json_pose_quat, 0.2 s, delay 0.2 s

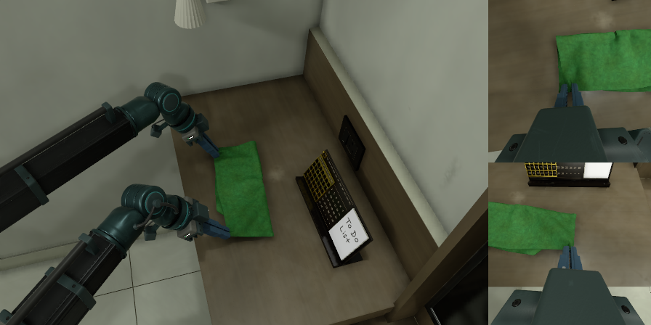R 683 -269 837, 42 -44 -79, -75 -66 -4, 2. L 889 -110 812, 28 -34 -90, -76 -64 1, 6. Camera 309 -543 1706, 52 31 -80, 50 -86 0
{"right": {"position": [0.683, -0.269, 0.837], "rotation": [0.118, 0.858, -0.398, 0.301], "gripper": 0.002}, "left": {"position": [0.889, -0.110, 0.812], "rotation": [0.098, 0.883, -0.410, 0.205], "gripper": 0.006}}

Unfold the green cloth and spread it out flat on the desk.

{"right": {"position": [0.685, -0.269, 0.841], "rotation": [0.120, 0.854, -0.397, 0.314], "gripper": 0.000}, "left": {"position": [0.891, -0.110, 0.817], "rotation": [0.106, 0.877, -0.408, 0.230], "gripper": 0.005}}
